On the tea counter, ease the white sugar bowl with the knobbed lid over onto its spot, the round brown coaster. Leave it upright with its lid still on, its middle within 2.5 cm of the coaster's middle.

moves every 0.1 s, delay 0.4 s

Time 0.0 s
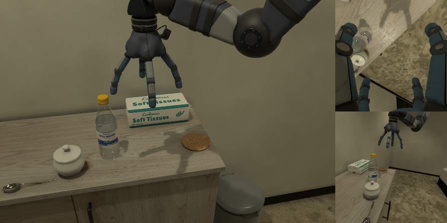C531 R486580418500600500520500402150t500414647i586500647m500586647r414500647e542537386

hold
B503501497
B511502490
B522504480
B534506471
B543508462
B551509455
B558509449
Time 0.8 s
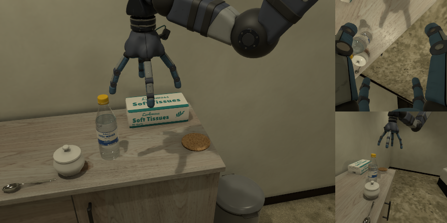C531 R484580419500600500517500401150t500414647i586500647m500586647r414500647e539537386

B563510444
B565510442
B565510442
B564510443
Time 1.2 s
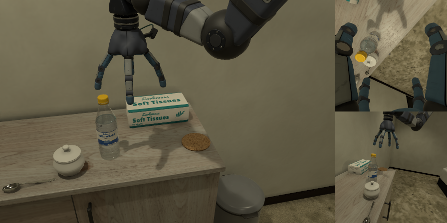C531 R471580424500600500504500400150t500414647i586500647m500586647r414500647e522537384

B561510446
B555509450
B548508456
B540507464
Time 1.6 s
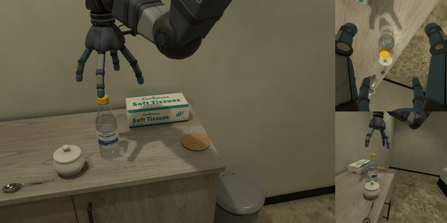C531 R456580433499600500486500401150t500414647i586500647m500586647r414500647e499537385

B530505474
B519503483
B508501492
hold
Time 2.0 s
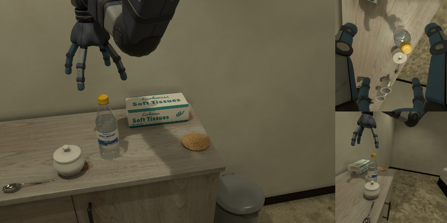C531 R446580442499600500473500404150t500414647i586500647m500586647r414500647e482537389

hold
hold
hold
R495501498500504500500t500501500i499500500m500499500r501500500
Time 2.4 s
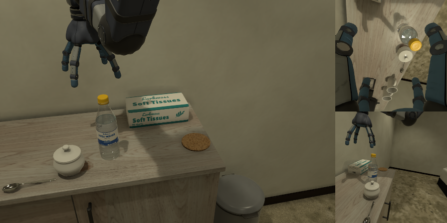C531 R444580444500600500470500405150t500414647i586500647m500586647r414500647e478537390

R489502495500508500500t500505500i495500500m500495500r505500500
R482504491500512500500t500508500i492500500m500492500r508500500
R477506488500515500500t500510500i490500500m500490500r510500500
R471509485500517500500t500503501i497500501m500497501r503500501
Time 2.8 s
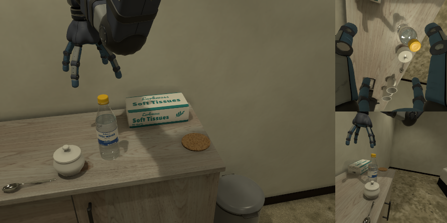C531 R443581444500600500468500405150t500414647i585500647m500585647r415500647e478537390

R468511483500518500500t500507502i488500503m500488503r512500503
R468514480500518500500t500498499i499500499m500499499r501500499
R469517479500517501500t500501499
R472520478500517501500t500501499i502500498m500502498r498500498
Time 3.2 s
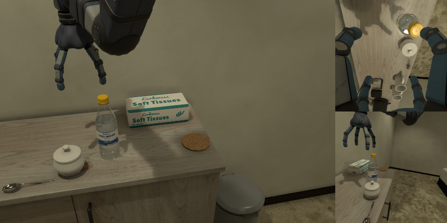C531 R433583439500600500449500414136t500424647i576500647m500576647r424500647e474536388

R476522477500517500500t500507501i491500501m500491501r509500501
R484524476500517500500t500501500i499500500m500499500r501500500
R492526477500517501500
R501530478500518501500t500498499
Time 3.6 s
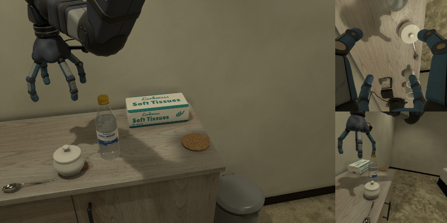C531 R420591430500600500428500431132t500425647i573500647m500573647r427500647e468535384

R506531480500518500500i503500499m500503499r497500499
R513530483500517500500
R517527486500517501500
R519524489500517500500
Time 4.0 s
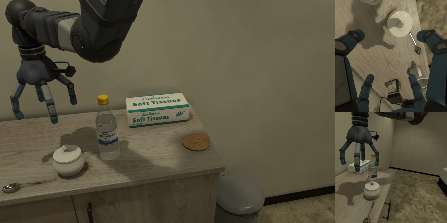C531 R416602421500600500412500452128t500427647i571500647m500571647r429500647e468538379

R516518492500517500500
R512513495501514500500
R508509496500509500500
R503504498500504500500
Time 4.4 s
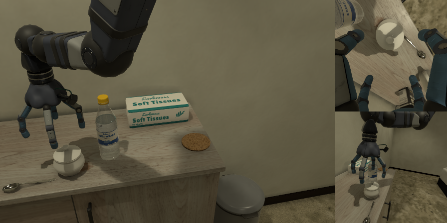C531 R422614414500600500403500476130t500427647i573500646m500573646r427500646e474542373

hold
hold
hold
R500506501t500503500i497500500m500498500r503500500
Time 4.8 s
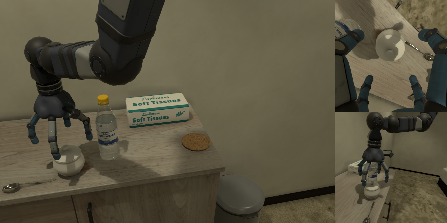C531 R426618413500600500400500491130t500427647i573500646m500573646r427500646e477544371

R500513501t500507500i494500500m500494500r506500500
R500521501t500506500
R500526501t500503500i494500500m500494500r506500500
R500527501500501501500i494500500m500494500r506500500
R500527500t500501500
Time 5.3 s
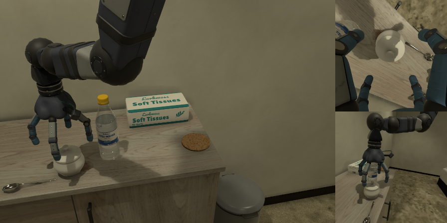C531 R426620413501600500400501491128t500429647i572500646m500572646r428500646e477543371

R500523500t500502500
R499517500t500503500
R500513500t500499500i498500500m500497500r502500500
R500510500t500505500i490500500m500490500r510500500
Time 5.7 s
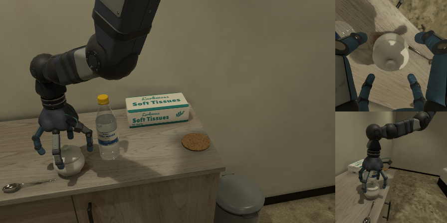C531 R426631413500600500400500492116t500433647i564500646m500565646r436500646e473541375

Rt500501500i500500501m500500501r500500501
Rt500502500i502500500m500502500r498500500
R500500500
hold
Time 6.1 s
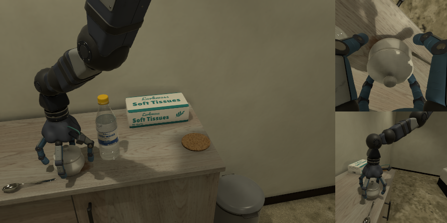C531 R426639413500600500400500492111t500435647i562500646m500562646r438500646e469539378

Ri501500500m500501500r499500500
Rt500503500i498500500m500498500r502500500
R500501500t500506500i494500500m500494500r506500500
Rt500509500i491500500m500491500r509500500
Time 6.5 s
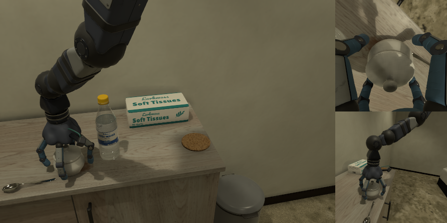C531 R426639413500600500400500492109t500437647i562500646m500562646r438500646e469538378

R500501501t500510500i489500500m500489500r511500500
R500501501t500508500i489500500m500489500r511500500
R500501501t500506500i488500500m500488500r512500500
R499501500t500499500i500500501m500488500r507500500
Rt500504499i494500499m500494499r506500499
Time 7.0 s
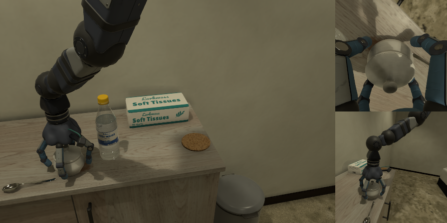C531 R426640413500600500400500492092t500446647i554500646m500554646r446500646e469538379

R500500500t500513498i481500497m500485497r517501497
R501499500t500522495i470501492m499475493r527501493
R500498500t500522495i469500491m499472492r530501492
R499493500
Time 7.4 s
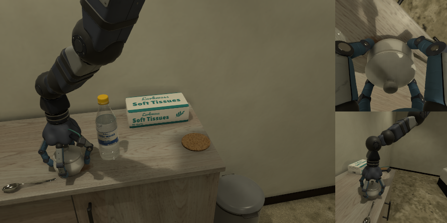C531 R425640414500600500400500492084t500447647i551499647m500547647r451499647e468537379

R500488500t500520496i471499492m500471492
R500484500
R500481500
R500482500
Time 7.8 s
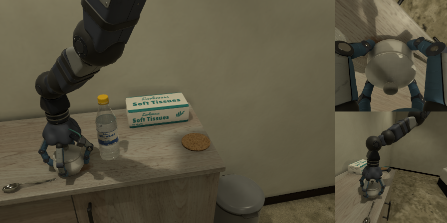C531 R426639413500600500400500492081t500450646i548501646m500547646r452500646e469538378

R501488499
R500494500
hold
hold
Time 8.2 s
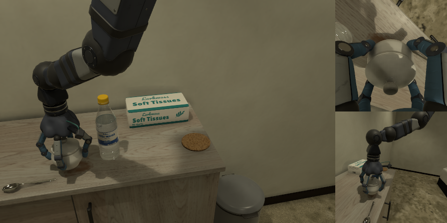C531 R426631413500600500400500492081t500450646i549500646m500547646r452500646e474542374

R500499500i471498492
hold
R501499499
R505499494
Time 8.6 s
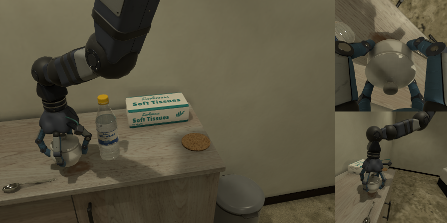C531 R426630413500600500400500492081t500450646i549500646m500547646r452500646e474542374

R511499487
R521500478
R531500474
R540499474
R545497479
R548497488
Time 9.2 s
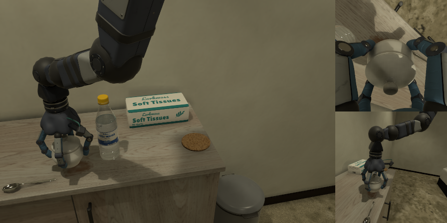C531 R429630409500600500400500492081t500450646i549500646m500547646r452500646e481545368

R549497498
R548498508
R548499514
R546499521
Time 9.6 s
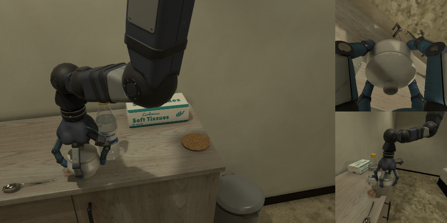C531 R447629399500600500400500492081t500450646i549500646m500547646r452500646e498550355

R544499526
R541500531i471498492r529499492
R540500534
R538500537
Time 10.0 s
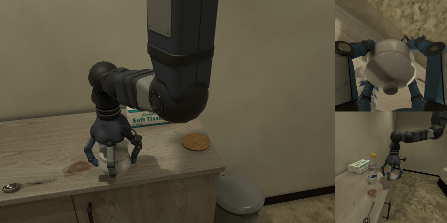C531 R468628403499600500400499492081t500450646i549500646m500547646r452500646e504550348

R537500539
R537499540
R538499540
R538500537
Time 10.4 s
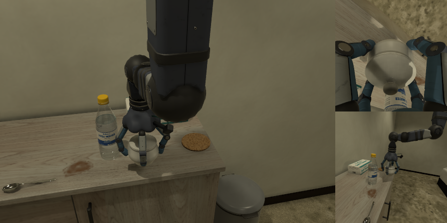C531 R486629416499600500400499492081t500450646i548500646m500547647r452500646e502550354

R539500534
R537503527
R534507522501501499500
R526512517
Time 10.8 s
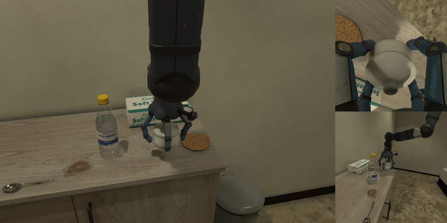C531 R502629432499600500400499492081t500450646i548500646m500547647r452500646e503548369

R519514515
R512513511
R507511507
R503509504
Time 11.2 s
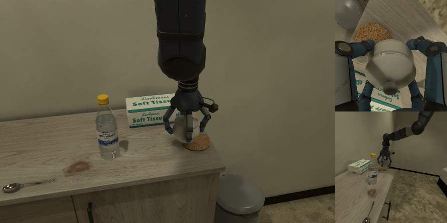C531 R518632443499600500400499493081t500450646i548499646m500547647r452500646e508544383

R502507502
hold
hold
hold
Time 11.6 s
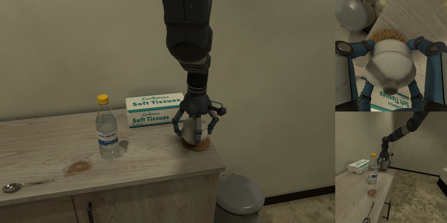C531 R523638447500600500400500492081t500450646i548499646m500547647r452500646e511539391

R500502500t500510498i485499497m500485497r515499497
Rt500501500i499500500m500499500r501500500
Rt500499500i501500500m500501500r499500500
R500501500
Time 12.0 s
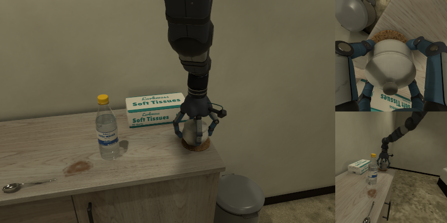C531 R523639447500600501400500493080t500450646i548499646m500547646r452500646e511539392

R500500500t500499500m499500500r499500500
R500499500i501500500m500501500
R500498500t500495500i505500500m500505500r495500500
R501497501t500491500i509500500m500511500r490500500
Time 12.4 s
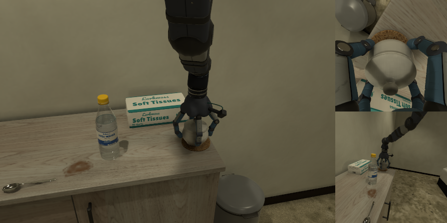C531 R523639447500600501400500493084t500449646i550499646m501549646r450500646e511538393

R501492500t500490500i511501500m500513500r488500500
R500485499t500490500i511501500m500513500r488500500
R499477499t500490500i511500500m500511500r489500500
R500470501t500489500i511500500m500511500r489500500
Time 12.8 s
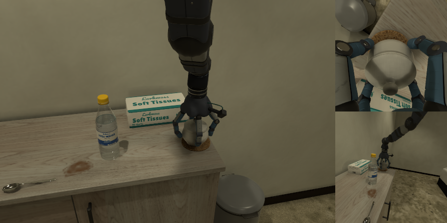C531 R523638447500600501400500493090t500445646i553499646m500551647r448500646e511539392

R501463501t500488500i511500500m500511500r489500500
R501459500t500490501i511500500m500511500r489500500
R500462500t500490501i511500500m500511500r489500500
R500468500t500492500i511500500m500511500r490500500
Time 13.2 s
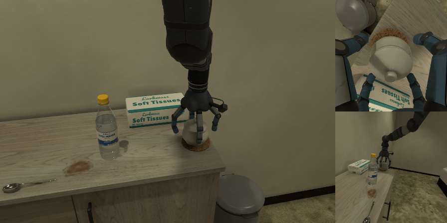C531 R523631447500600501400500493118t500432646i567500647m500567647r433500647e510542386

R500477500
R501485500r497500500
R500492501t500499500
hold
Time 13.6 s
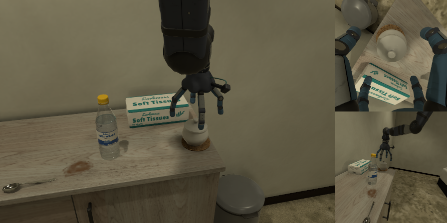C531 R523614447500600501400500493147t500418647i581500647m500581647r419500647e509544381

hold
hold
hold
hold
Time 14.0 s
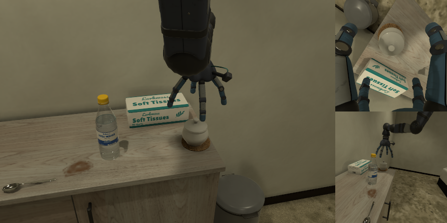C531 R523608447500600501400500493150t500414647i586500647m500587647r414500646e509544382

hold
hold
hold
hold
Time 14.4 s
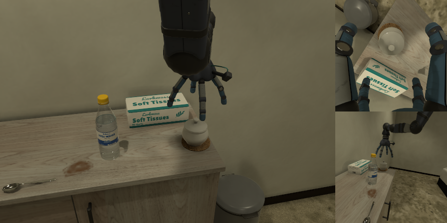C531 R523608447500600501400500493150t500414647i586500647m500587647r414500646e509544382

hold
hold
hold
hold
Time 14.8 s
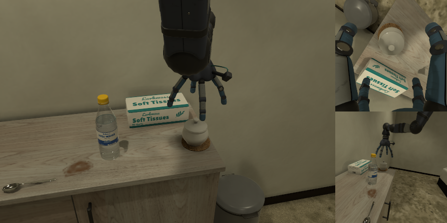C531 R523608447500600501400500493150t500414647i586500647m500587647r414500646e509544382

done
